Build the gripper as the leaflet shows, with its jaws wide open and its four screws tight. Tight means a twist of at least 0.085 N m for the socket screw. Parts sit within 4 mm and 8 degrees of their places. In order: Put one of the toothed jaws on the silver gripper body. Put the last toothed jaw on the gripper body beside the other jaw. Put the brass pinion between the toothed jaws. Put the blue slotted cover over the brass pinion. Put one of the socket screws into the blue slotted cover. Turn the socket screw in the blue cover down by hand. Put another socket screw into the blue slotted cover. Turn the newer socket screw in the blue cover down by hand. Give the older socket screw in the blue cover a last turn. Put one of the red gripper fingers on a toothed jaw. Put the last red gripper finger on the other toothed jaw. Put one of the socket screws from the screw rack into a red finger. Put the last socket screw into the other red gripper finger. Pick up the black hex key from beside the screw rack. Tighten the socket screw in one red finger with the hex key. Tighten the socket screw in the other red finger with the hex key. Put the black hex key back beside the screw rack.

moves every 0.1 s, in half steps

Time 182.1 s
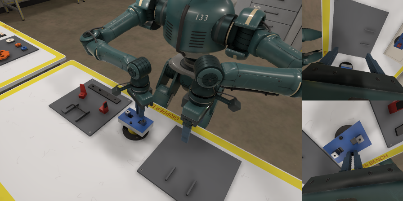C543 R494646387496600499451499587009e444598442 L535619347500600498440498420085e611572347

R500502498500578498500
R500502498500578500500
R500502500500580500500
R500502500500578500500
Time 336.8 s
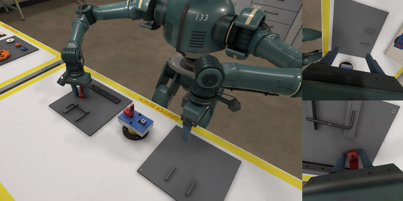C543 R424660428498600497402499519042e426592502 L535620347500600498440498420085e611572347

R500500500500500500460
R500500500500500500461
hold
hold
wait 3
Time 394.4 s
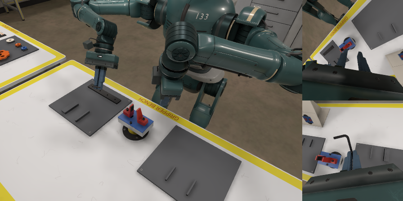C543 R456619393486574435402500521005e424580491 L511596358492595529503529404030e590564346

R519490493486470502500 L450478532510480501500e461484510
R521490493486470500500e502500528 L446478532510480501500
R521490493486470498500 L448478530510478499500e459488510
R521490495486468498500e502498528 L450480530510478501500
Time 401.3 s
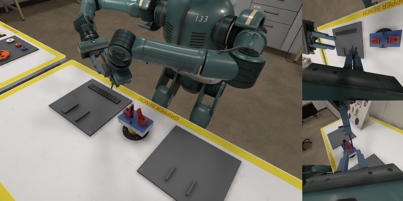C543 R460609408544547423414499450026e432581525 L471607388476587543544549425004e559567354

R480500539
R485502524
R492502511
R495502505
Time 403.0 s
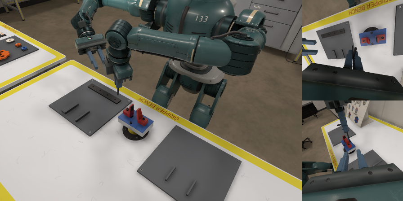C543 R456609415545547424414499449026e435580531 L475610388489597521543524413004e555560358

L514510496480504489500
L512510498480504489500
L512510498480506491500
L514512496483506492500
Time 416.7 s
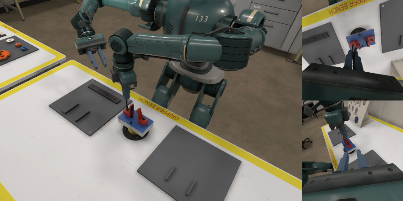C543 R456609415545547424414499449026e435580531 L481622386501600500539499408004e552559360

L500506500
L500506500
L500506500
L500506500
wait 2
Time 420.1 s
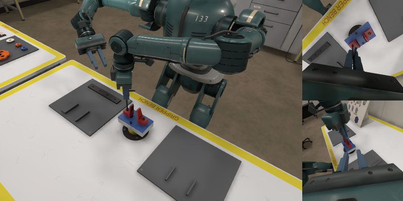C543 R456609415545547424414499449026e435580531 L481623386501600499502499400004e552561360

L500504500500518500500
L500506500500516500500
L500504500500516500500
L500504500500516500500
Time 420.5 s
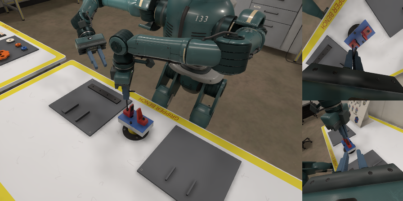C543 R456609415545547424414499449026e435580531 L481623386501600499490499401004e552561359

L500506498502516500500
L500504500502518500500
L500504500500518500500
L500506500500516500500
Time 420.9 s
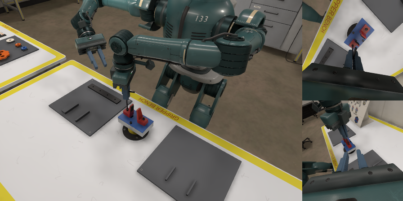C543 R456609415545547424414499449026e435580531 L481623386501600499478499403004e552562359

L500506500500516500500
L500504500500518500500
L500504500500518500500
L500504500500516500500
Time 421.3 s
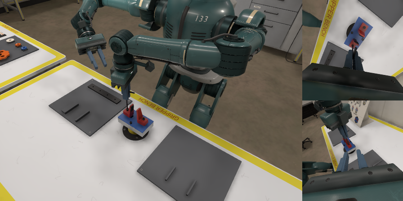C543 R456609415545547424414499449026e435580531 L481623386500600499466499406004e552562359

L500506500500516500500
L500506500500516500500
L500504500500516500500
L500504500500518500500
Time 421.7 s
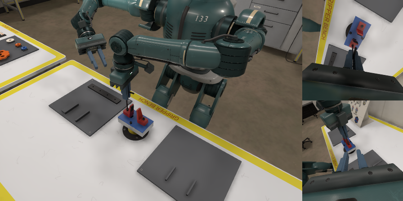C543 R456609415545547424414499449026e435580531 L481623387500600499455499411004e552563359

L500506500500518500500
L500506500500516500500
L500504500500516500500
L500504500500518500500
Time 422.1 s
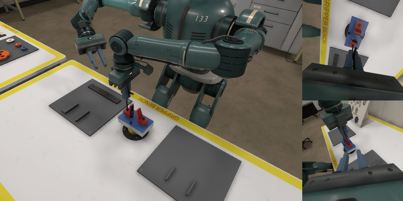C543 R456609415545547424414499449026e435580531 L481623387500600499444499417004e552563359

L500504500500518500500
L500506500500516500500
L500504500500516500500
L500504500502518500500
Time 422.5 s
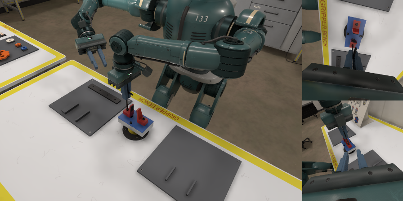C543 R456609415545547424414499449026e435580531 L481623387500600499435499424004e552564359

L498506500502518498500
L498504500500516498500
L500504500500516500500
L502504500500518502500
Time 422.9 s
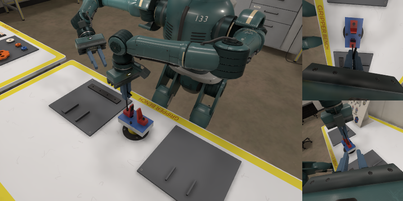C543 R456609415545547424414499449026e435580531 L481623387500600499426499433004e551564359

L500506500500518500500
L500504500500516500500
L500506500500516500500
L500506500500518500500
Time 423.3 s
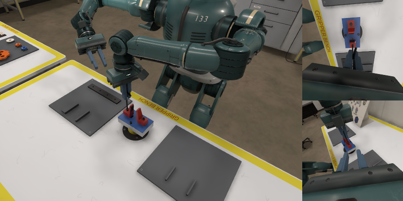C543 R456609415545547424414499449026e435580531 L481623387500600499418499442004e552565359

L500504500500518500500
L500504500500516500500
L500506500500516500500
L500506500500516500500
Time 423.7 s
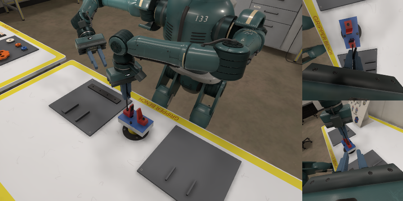C543 R456609415545547424414499449026e435580531 L481623387500600499413499451004e552565359

L500504500500516500500
L500504500500518500500
L500506502500518500500
L500506502500516500500
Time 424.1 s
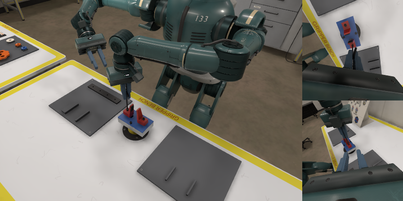C543 R456609415545547424414499449026e435580531 L481623387499600498407499464004e552565358

L500504500502516500500
L500504500502518498500
L500504500500518498500
L500506500500516500500
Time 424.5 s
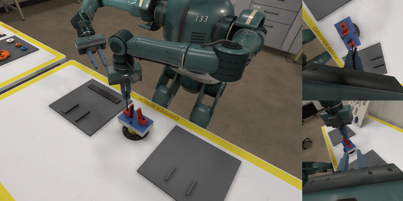C543 R456609415545547424414499449026e435580531 L481623388500600499403499474004e551566359

L500506500500516500500
L500504500500518500500
L500504500500518500500
L500504500500516500500
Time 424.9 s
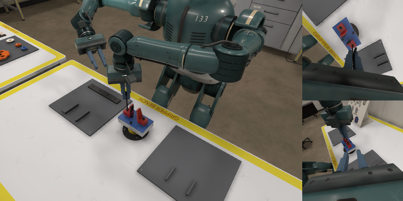C543 R456609415545547424414499449026e435580531 L481623388499600499401499486004e551566358

L500506500500516500500
L500506500500518500500
L502504500500518500500
L502504500500516500500
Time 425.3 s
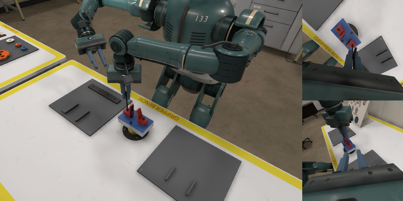C543 R456609415545547424414499449026e435580531 L481623388499600499400499500004e552567358

L500506502500516498500
L500506502500518498500
L502506500502518500500
L502506500502516500500
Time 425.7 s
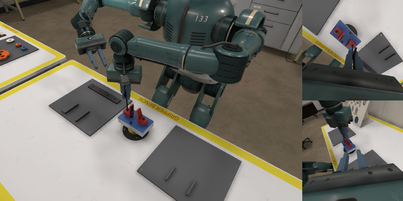C543 R456609415545547424414499449026e435580531 L481623388499600499401499512004e552567358

L502504500500516500500
L500506500500518498500
L500504500500518498500
L500504500500516498500
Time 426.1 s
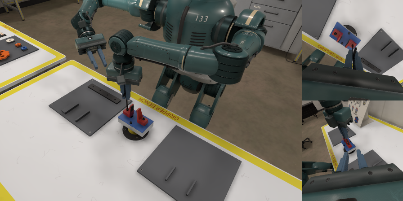C543 R456609415545547424414499449026e435580531 L481623388499600499403499524004e551567358

L500506500500516500500
L500506500500516500500
L502504500500518500500
L502504500500518500500
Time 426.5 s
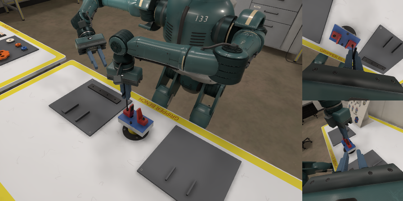C543 R456609415545547424414499449026e435580531 L482623388499600499407499536004e552568358

L502504500500516500500
L500504500500516498500
L500506500500518498500
L500506500500518498500
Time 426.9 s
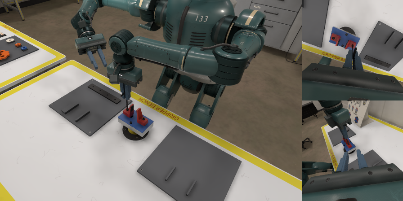C543 R456609415545547424414499449026e435580531 L482623388499600499412499547004e551568358

L502504500500516500500
L502504500500516500500
L500504500500516498500
L500506500500518498500
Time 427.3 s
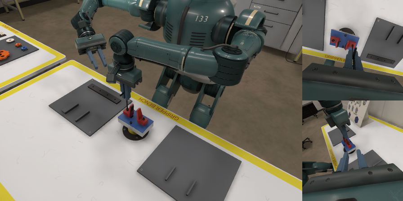C543 R456609415545547424414499449026e435580531 L482623388499600499418499557004e551568358

L502506500500518500500
L502506500500516500500
L500504500502516498500
L500506500500518498500
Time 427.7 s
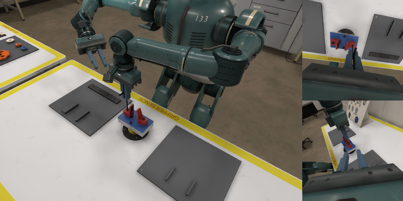C543 R456609415545547424414499449026e435580531 L482623388499600500425499567004e551569358

L502506500500518500500
L502506500500516500500
L500504500500516498500
L500506500500518498500
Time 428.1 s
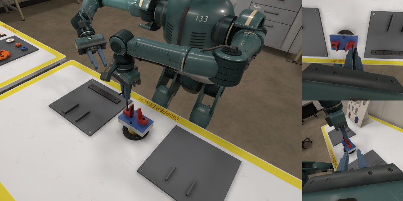C543 R456609415545547424414499449026e435580531 L482623388499600500434499575004e551569358

L502506500500518500500
L502504500500516500500
L500504500500512498500
L500504500500506498500
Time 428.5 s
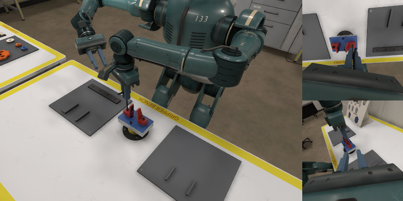C543 R456609415545547424414499449026e435580531 L482623388499600500442499581004e551569358

hold
hold
L500498500
L500496500
L500494500
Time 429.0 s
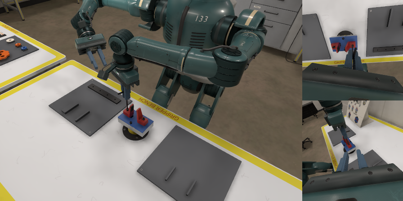C543 R456609415545547424414499449026e435580531 L482622388499600500442499582004e551569358

L500494500
L500494500
hold
hold
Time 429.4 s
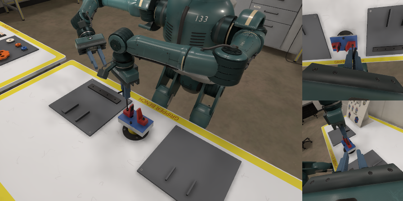C543 R456609415545547424414499449026e435580531 L482621388499600500442499582004e551569358

hold
L502500500500480502500
L500500500500446500500
L500500500500422500500
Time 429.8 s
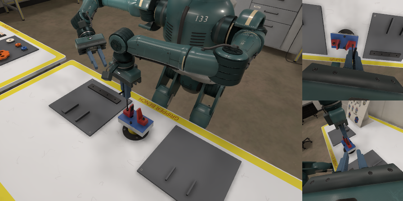C543 R456609415545547424414499449026e435580531 L482621388499600500423499564004e552568358

L500502500500414500500
L500500500500414500500
L500500500500412500500
L500500500500412500500
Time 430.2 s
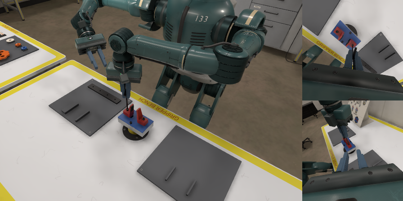C543 R456609415545547424414499449026e435580531 L481621388499600499400499504004e551567358

L500500500500414500500
L500500500500412500500
L500500500500412500500
L500498500500412500500e500484502
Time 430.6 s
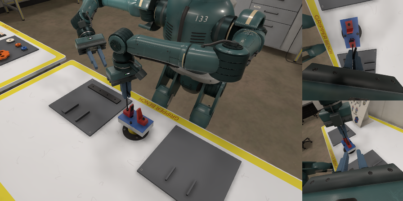C543 R456609415545547424414499449026e435580531 L481621387500600499418499442004e552566358

L500498500500414500500
L500498500500412500500
L500500500500412500500
L500500500500412500500
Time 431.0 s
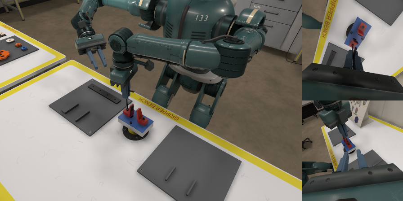C543 R456609415545547424414499449026e435579531 L481621386501600499470499404004e552563359

L500500500500414500500
L500500500500432500500
L500500500500466500500
hold
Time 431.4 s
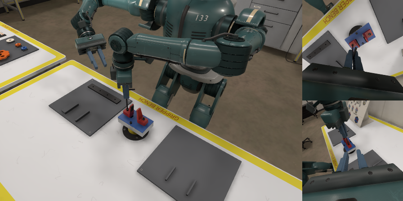C543 R456609415545547424414499449026e435579531 L481621386501600500510500400004e552562359

hold
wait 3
L500504500
L500506500
L500506500
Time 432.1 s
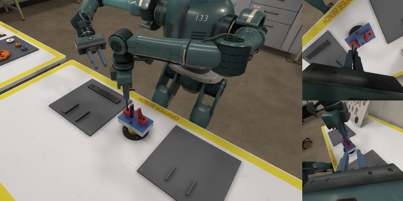C543 R456609415545547424414499449026e435579531 L481622386501600500509500400004e552562359

L500506500
L500506500
L500506500
L500506500
hold
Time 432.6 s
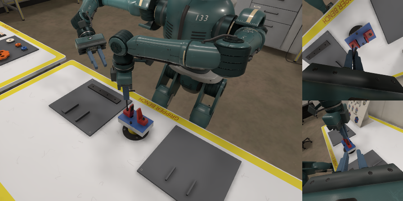C543 R456609415545547424414499449026e435579531 L481623386501600500509500400004e552563359

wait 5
L500504500
hold
hold
hold
L500498500
L500496500
L500492500
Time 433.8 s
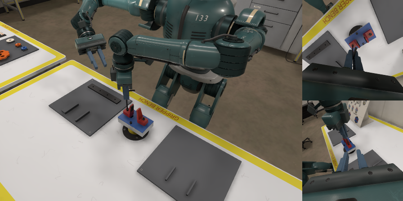C543 R456609415545547424414499449026e435579531 L481623386501600500509500400004e552563359

L500492500
L500494500
hold
hold
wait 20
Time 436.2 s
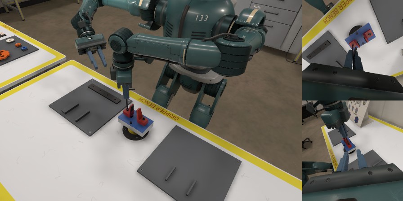C543 R456609415545547424414499449026e435579531 L481621386501600500509500400004e552562359

L498498498
hold
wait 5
L500502500
L500504500
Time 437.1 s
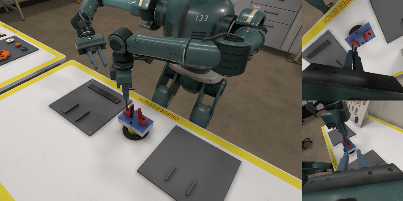C543 R456609415545547424414499449026e435579531 L481621386501600500509499400004e552562359

L500506500
L500506502
L502506502
L502506500
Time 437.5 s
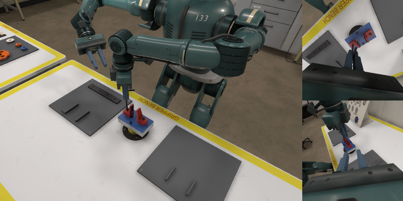C543 R456609415545547424414499449026e435579531 L481622386501600500509499400004e552563359

L500506498
L500506500
hold
hold
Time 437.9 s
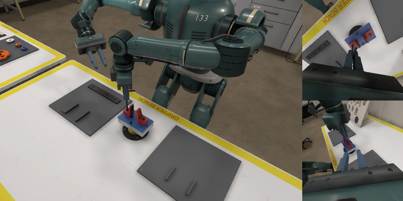C543 R456609415545547424414499449026e435579531 L481623386501600499509499400004e552563359

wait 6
L498504500
hold
hold
L500498500
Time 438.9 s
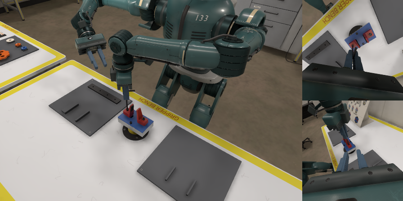C543 R456609415545547424414499449026e435579531 L481623386502600499509499400004e551563359

L500496500
L498492500
L498492500
L500494500
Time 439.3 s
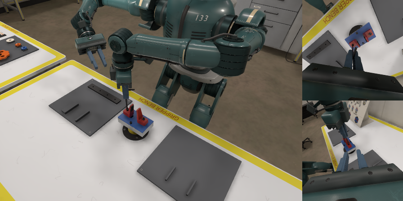C543 R456609415545547424414499449026e435579531 L481621386501600500509500400004e551562359

hold
hold
hold
L500500500500516500500
L500500500500544500500
